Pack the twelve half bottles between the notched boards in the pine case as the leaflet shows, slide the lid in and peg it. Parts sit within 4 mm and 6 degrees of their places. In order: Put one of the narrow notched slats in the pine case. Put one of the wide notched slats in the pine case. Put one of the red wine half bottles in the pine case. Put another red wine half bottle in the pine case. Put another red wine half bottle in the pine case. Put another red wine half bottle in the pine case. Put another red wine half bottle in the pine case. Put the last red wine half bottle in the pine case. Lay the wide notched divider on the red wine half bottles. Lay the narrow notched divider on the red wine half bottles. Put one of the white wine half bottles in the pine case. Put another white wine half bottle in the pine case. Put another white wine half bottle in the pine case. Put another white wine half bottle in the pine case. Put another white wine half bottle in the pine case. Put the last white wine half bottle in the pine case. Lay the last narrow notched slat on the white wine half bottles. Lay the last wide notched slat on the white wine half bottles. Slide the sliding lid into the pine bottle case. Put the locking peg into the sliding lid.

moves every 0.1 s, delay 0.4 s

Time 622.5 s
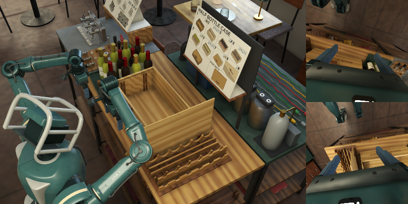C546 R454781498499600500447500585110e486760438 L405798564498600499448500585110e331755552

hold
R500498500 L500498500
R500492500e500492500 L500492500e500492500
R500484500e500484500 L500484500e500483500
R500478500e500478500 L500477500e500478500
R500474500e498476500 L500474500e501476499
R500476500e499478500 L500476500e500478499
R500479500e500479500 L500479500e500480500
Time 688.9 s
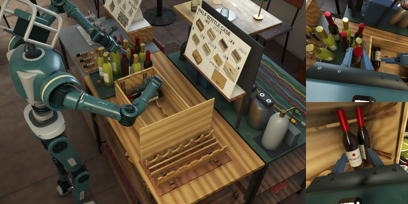C546 R486839603472584547458445573064e467785509 L453794646562570534548501412026e365734674

R479444529491519517500 L482473505484485484500e474500511
R476446532491521518500 L482475505483484482500e474502511
R476447534491522517500 L483474506484484481500e476503509
R476446535490522517500 L484474508484483481500e478504508
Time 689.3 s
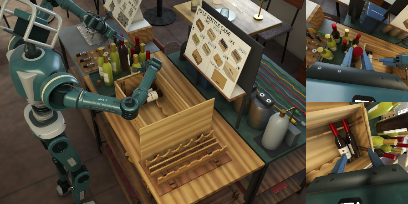C546 R484811606470584546469446578064e470774512 L450773647566568533554488417026e356727675

R475446534491521517500 L484474509484484482500e480504507
R475448533492521517500 L486476509485485483500e482504507
R476453531492520515500 L488478507487487484500e485503505
R480462525494516512500 L491484504490491487500e489503503
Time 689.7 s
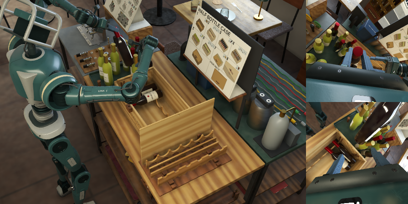C546 R474787620463581545508454589082e471763526 L443763649575557534563454438026e345727680

R486474518496511509500 L494490503494495492500
R494486509 L497494501497498495500
R498495503500502501500
L500498499499500497500
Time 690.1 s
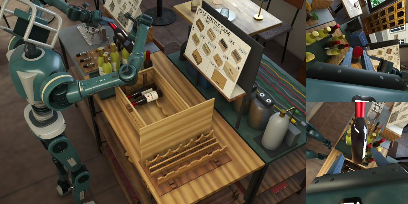C546 R463764634458578547545473585082e467750542 L437753653579546540560428465026e338729682

hold
hold
hold
R500501499
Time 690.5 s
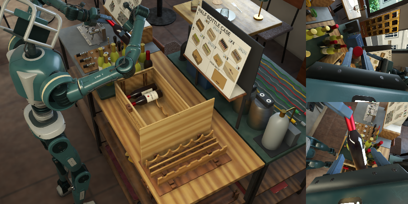C546 R459757639457576548556481581082e465746547 L435751654580544542557423471026e336729683

R500502500
R500502500
hold
hold
R497503501
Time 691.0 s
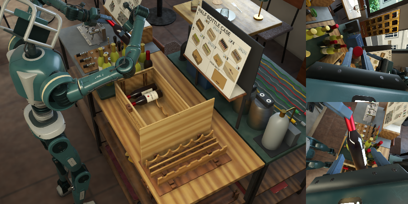C546 R459757639457576548556480581082e465746547 L435751654580544542557423472026e336729683

R494507504
R490514508500499501500
R487519511
R487521511501500501500
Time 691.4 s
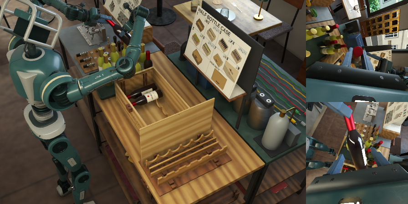C546 R459758639457576548556480581082e465747547 L435751654580544542557423472026e336729683

R489518510
R493511506e500503501
R496505503500500501465
hold
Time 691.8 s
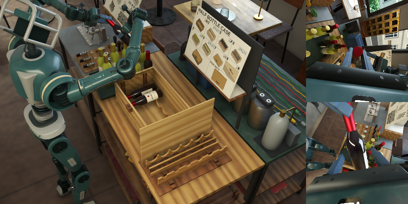C546 R456764642455576548555481581082e465750549 L435751654580544542557423472026e336729683

R499500500500500500500
hold
hold
hold
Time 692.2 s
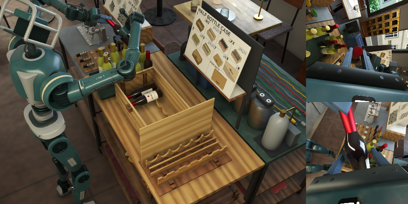C546 R452769645455575549556481581081e465752549 L435751654580544542557423472026e336729683

L500498500499500498515
L500498500499500498514
L500499500
hold
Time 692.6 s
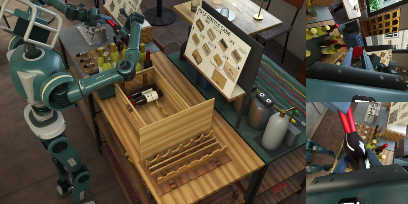C546 R452769645455575549556481581058e465752549 L435751653580544541557423472026e336729683

R501497499
R504500498 L496499498
R508504495500500499500 L493498496501500501515
R515510487498498497500 L492501495503500504500
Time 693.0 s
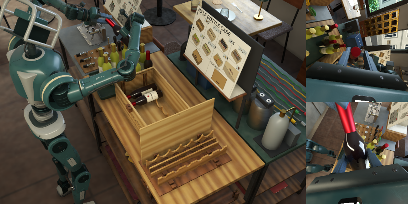C546 R452770645454575548556482581057e465752549 L435750654581543541556422472040e336730683

R521515478496495495500 L495508497504501508500
R528520467494491491500 L506523503507501514500
R532523457491488488500 L519538510511502520500
R534523451490486486500 L529548515512502523500e539499491
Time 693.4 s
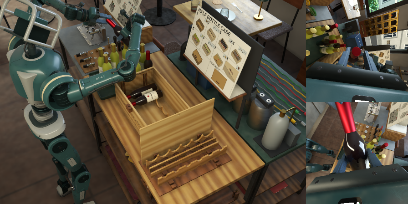C546 R454771645455575548556481581057e466753549 L434750653580543541556422472044e335729683

R534521450490484486500 L534552517512502523500e545502487
R532519449490483486500 L534552517512503523500
R531517449491484486500 L533551517512503522500
R532516447491484486500 L531550517512503520500
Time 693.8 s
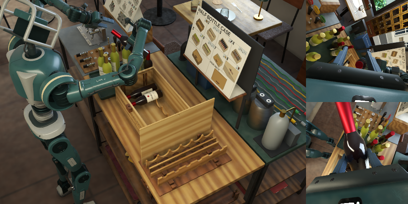C546 R467782628461586533540483590057e469754540 L438762655569556546572443461055e346728680

R533516445490483486500 L528549515511502519500
R533516446489483486500e501496472 L521542510508502515500
R532515448489484487500 L513533506505501509500
R531515447487484487500 L505520503503501504500
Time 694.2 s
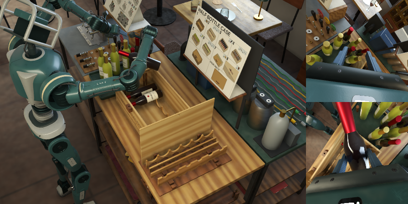C546 R480789609473595515517490598057e470754532 L452782662552566554584474452055e362731674

R530516447485484487500 L501509500
R531517447483484487500
R531515449481485488500
R529514452478486489500
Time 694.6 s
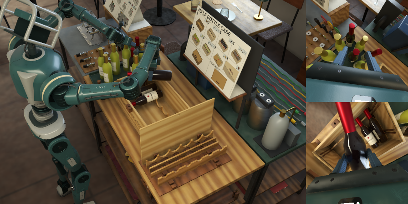C546 R495797586491599495490504599057e471754520 L461801667538570561585500448055e377740667

R525514456476487490500
R519516465479489492500
R514518475483492495500
R509518487490496497500
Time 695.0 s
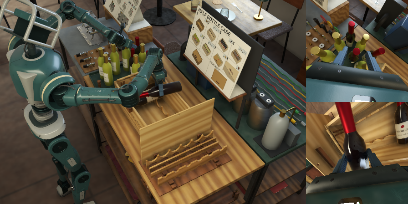C546 R508805563513595471470532590057e470756510 L462803667538569562585501447055e378742667

R504514496496498498500
R500507499498499498500
hold
hold
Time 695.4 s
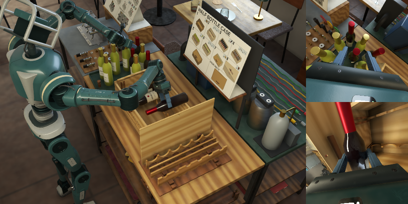C546 R517813547529580447461560570057e470758508 L462803667538569562585501447055e378742667

hold
hold
hold
R499497501 L499500501
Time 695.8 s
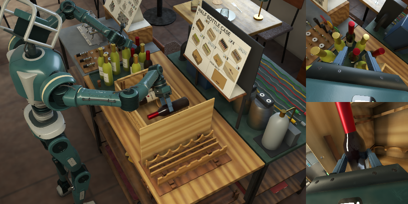C546 R518818546531577444461564566057e470760509 L462803667538569562585501447055e378742667

R499495502
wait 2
L500500500
hold
R500500500
R499506501 L499501500
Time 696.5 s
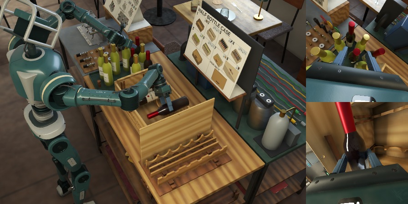C546 R518817546531577444461564566057e470760509 L462803667538569562585501447055e378742667

R498516502 L500503500
R498529501 L500505501e502499498
R500541501 L500506502
R500549500 L501507502
R499552499 L501511502
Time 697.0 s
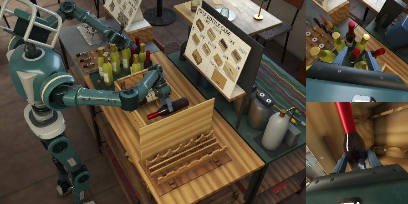C546 R518820547531577444461564566057e470760509 L462803667538569562585501447055e378742667

R500548499501500499500 L502513502
R502541499 L502513502
R501531500 L502513502
R501521500 L501511503
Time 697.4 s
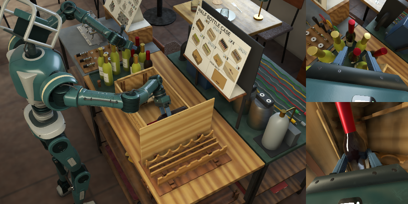C546 R518842546531577444461564566057e471770514 L462807668537569562585501447055e379743667

R501512500 L500509503
R500506500 L500507502
L501505501
R499499501500500499514 L501503500500500500461
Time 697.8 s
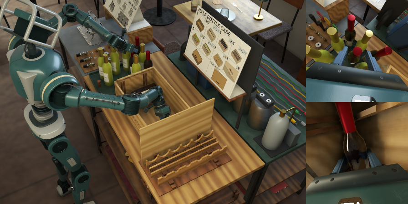C546 R519858546531577444461564567057e470778518 L463813669537569562585501447055e381747666

R499498501500500499507
hold
hold
hold
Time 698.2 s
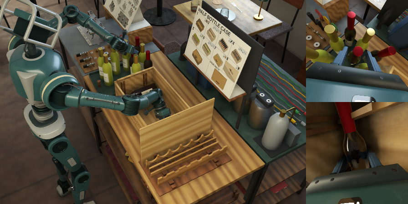C546 R519860546531577444462564567057e470779519 L464815670538569562585501447055e381748666

hold
R499500500 L500499501
R498497502 L500495501
R496490506 L500487501
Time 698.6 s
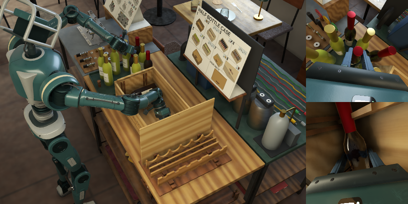C546 R519859546532577444462564567064e470779519 L464816670538569562585501447027e381749666

R494479510 L500472501
R493468511 L501459500
R495454508 L500447499e492474498
R498443503 L500441500e490471497
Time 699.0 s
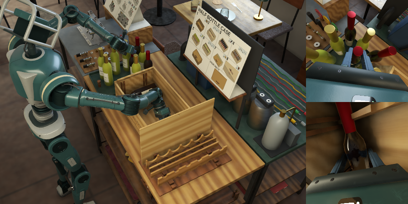C546 R518858547532577444462564567064e470779519 L464815670537570561585501447026e381748666

R499436501 L498438501501499498500e488471497
R498436503502501501518 L493440500501499497500e486473498
R494441510507503503500 L485444500501498494500e478473503
R489449518513506505500 L477448500501496490500e471475508
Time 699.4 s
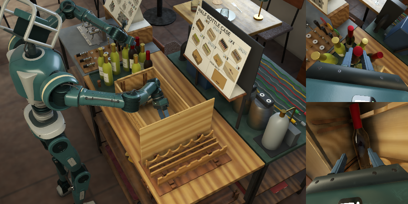C546 R516842551532577444462564567064e471772517 L464797670537570561585501447026e378741666

R481457530519510507500e499480501 L470452501500495485500e463479513
R475464540522514510500e498478508 L467457500499496481500e457484516
R471466548522517512500e499482516 L468463496496497478500e456490517
R468467552520518513500e500488521 L472469491493497476500e459496517
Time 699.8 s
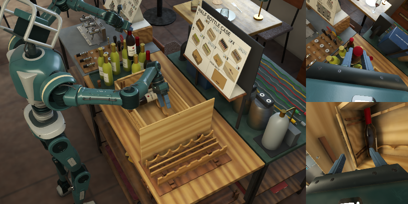C546 R514815554528582450462557573078e471760512 L459772670539568562586496450026e372729666

R466468553517519514500e498485525 L477479484489499475500e464503516
R465467552514520514500e497484527 L482487477487501476500e469509515
R464465552512520514500e496488528 L485493473484503478500e476512513
R463464551511520514500e496491528 L488496472483503480500e481512511
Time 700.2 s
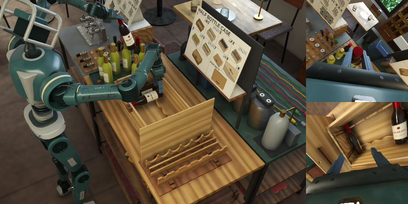C546 R503799572506597475475525593082e470752515 L446755669554557562584469455026e354722673

R463466552511520514500e495492526 L491498477486503485500
R464467553511520514500 L494499485490502490500
R465466554511520514500 L497498493495501494500
R466466553512519514500 L499498498498500496500
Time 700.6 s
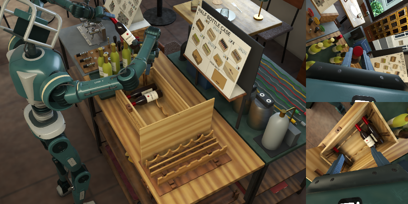C546 R488784595481598498501503600082e469746527 L438751659573547549566434464026e340725680

R468467551513518513500
R472470547514516512500
R479476538512512510500
R486484526509508507500
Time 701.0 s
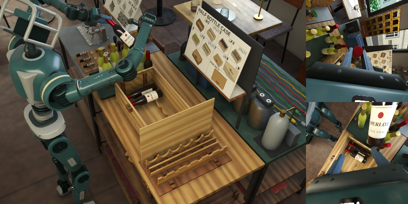C546 R472770618464591522532490594082e466742538 L435751654580544542557423471026e336728682

R494493513
R498498504502501501500
hold
hold
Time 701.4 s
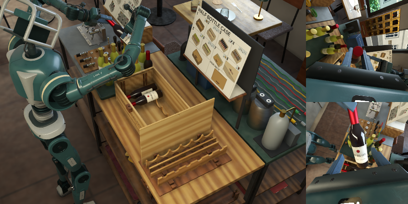C546 R460758638456577547554481582082e464742546 L436751654580544542557423472026e336728682

hold
hold
R500501499
R500502498
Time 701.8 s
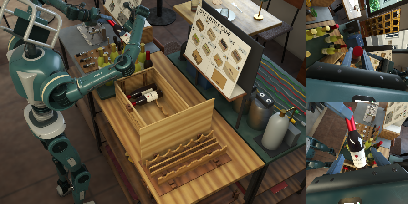C546 R460757639456576548555481581082e464742546 L436751654580544542557423471026e336728682

hold
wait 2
R497503502
R494507505
R491514509500500501500
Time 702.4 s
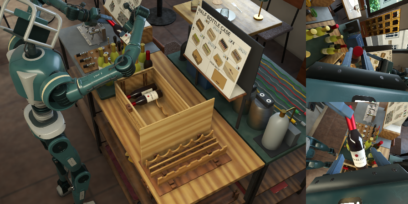C546 R460758639456576548555480581082e464742545 L436751654580544542557423471026e336728682

R489519511
R488520512500501501500
R488517511
R491512508500500501500
R495507504500500501465
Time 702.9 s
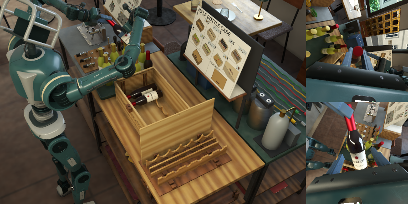C546 R458761641456575548556481581082e465744546 L436751654580544542557423471026e336728682

hold
hold
hold
hold
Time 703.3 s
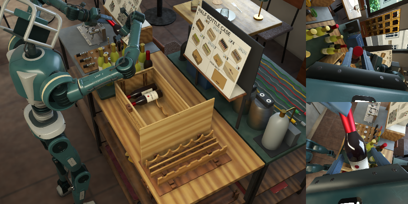C546 R453769646455575548556482581082e465748549 L436751654580544542557423472026e336728682

hold
L500499500499500498515
L500499500499500498514
hold
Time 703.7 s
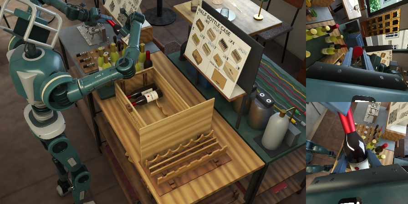C546 R453769646455575549557482580057e465748549 L436751654580544541557423471026e336728682

L499501499
R500497500
R503500498 L496499498
R507504495500500499500 L493498496501500500515
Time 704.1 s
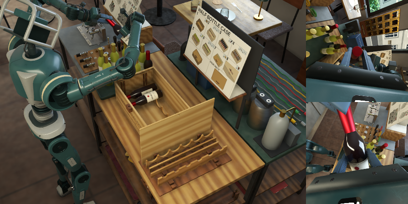C546 R453770646454575548557482580057e465748549 L436751654580543541557423472035e336729682

R514511487498497497500 L493499494503502503500
R520517477496494495500 L498504494505505506500
R527522466493490491500 L513515496509509511500
R531523457491486487500 L528527500513512515500
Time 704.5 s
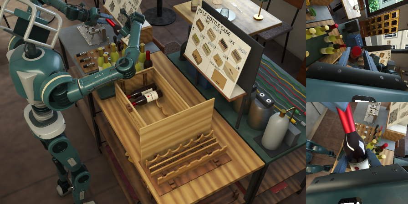C546 R453770646455575549556482581057e465749549 L435750654580543541556422472040e335729683

R532522451490483486500 L542536503515514517500
R531521448489482486500 L549540506515514517500e542503490
R530520447488481485500 L551542508514514516500
R531521447488481485500 L550544509514514515500
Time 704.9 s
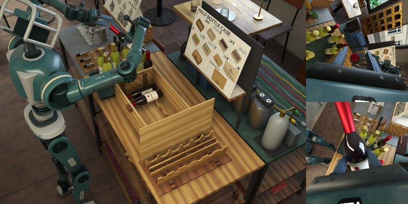C546 R463779634458583537545483588057e467751543 L437755652579549538562433458055e340728681

R531520448488481486500e503497479 L548546508515514515500
R533520447487481487500e502496479 L547547508515514515500
R533519448487481487500 L543546508514513513500
R532519448486481486500 L538545508512511511500
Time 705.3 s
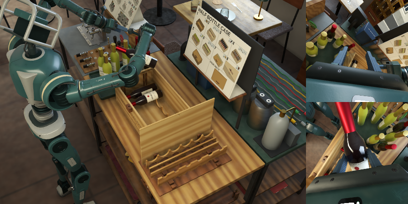C546 R477789612471595513516492598057e469751534 L459772655572560534564461433055e359731676

R531519449484481486500 L527538506509509508500
R531519450482481487500 L516528504506506505500
R530519454482481488500 L507515503504503502500
R527520459482482489500 L502506501
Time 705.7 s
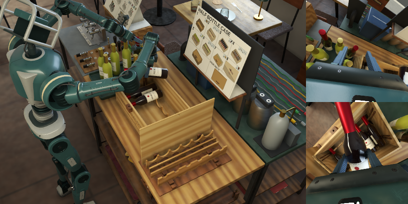C546 R492799590489599488487510599057e470751524 L479793659565568534554491416055e378741667

R520521468484486491500 L499502500
R514520478488491494500
R507516489493495496500
R502510497
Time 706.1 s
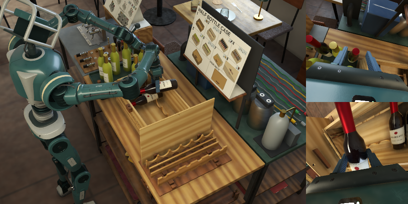C546 R503807571511594466467535587057e470752518 L485803660563569535547501412055e382746664

R500504501
hold
hold
hold
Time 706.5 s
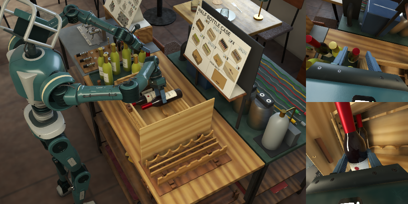C546 R510817561525585453458553573057e471755516 L485803660563569535547501412055e382746664

hold
hold
R499496501
R499495501
R499496501500499499500
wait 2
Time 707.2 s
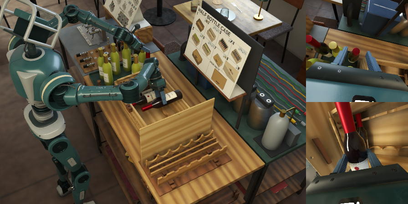C546 R510818561525584453458554573057e471756517 L485803660563569535547501412055e382746664

R500505500 L500500500
R500513500 L500502500
R500527500 L501504500
R501539501e501514508 L502505500e503500497
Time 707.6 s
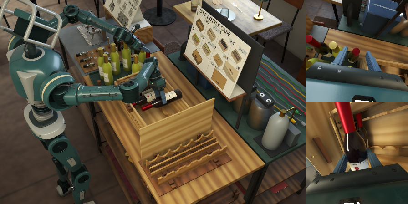C546 R510818561526584453458554573057e471756516 L485803660563569535547501412055e382746664

R500548501 L502508501
R500550501 L502510502
R499547501 L502513502
R499541500 L502513502
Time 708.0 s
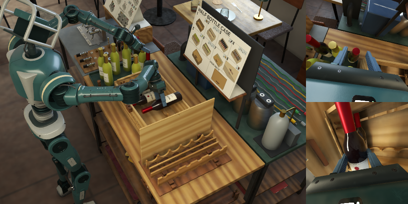C546 R510827561526584453458554573057e471760519 L485805660563569535547501412055e383747664

R499532500 L502513501
R499522500 L503511501
R499513501 L502509501
R499507500 L501507502
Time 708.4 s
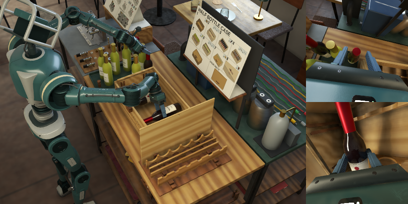C546 R510847561526584453458554573057e471768523 L486809661563569535547501412055e384749663

R500502500 L500505501
R499500501500500499515 L500504500499500500461
R499498501500500499507
R499498501
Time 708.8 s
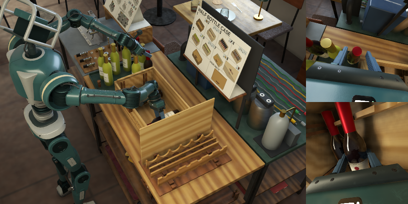C546 R510859561526584453458554573057e470775526 L488814662563569535547501412055e386753662

hold
hold
hold
R499500500
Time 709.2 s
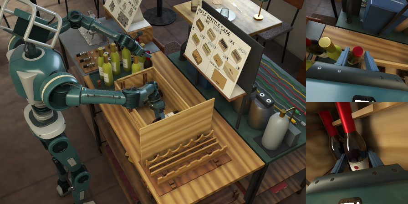C546 R510859561527584453458554573064e470775526 L488816662563569534547500412041e386754662

R498496502 L500495499
R497490504 L500489499
R496479507 L500475500
R495467508 L500461501
